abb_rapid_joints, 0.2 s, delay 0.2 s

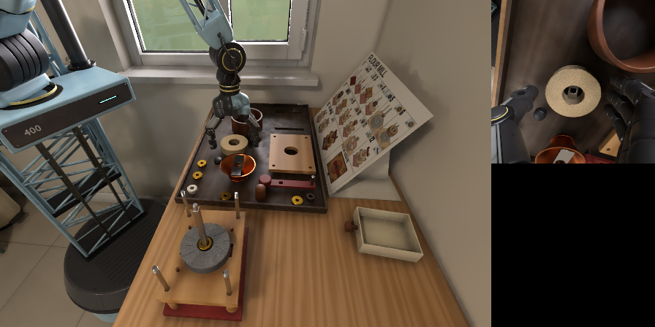R joints -29 37 14 120 -20 25 8, 480 361 892, 0 0 -100, 64 77 0, 118, tips 0 -71 176, 30 70 178, 0 69 178, -30 69 178. Torso joints 555. Camera 912 -141 1364, -46 60 -66, 81 59 -3
MoveAbsJ [-28.9,36.9,14.0,120.2,-19.6,24.9,7.9], vmax, fine, tool0;
g_MoveTo 117.5;
Set_thumb [0.0,-71.4,175.9];
Set_index [30.3,69.7,178.5];
Set_middle [0.0,69.4,177.8];
Set_ring [-30.3,69.1,178.5];
Set_torso [555.1];

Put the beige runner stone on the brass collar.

MoveAbsJ [-29.1,37.4,13.7,120.1,-19.8,24.5,8.1], vmax, fine, tool0;
g_MoveTo 118.4;
Set_thumb [0.0,-72.4,176.6];
Set_index [30.3,70.1,178.4];
Set_middle [0.0,69.6,177.7];
Set_ring [-30.3,69.5,178.4];
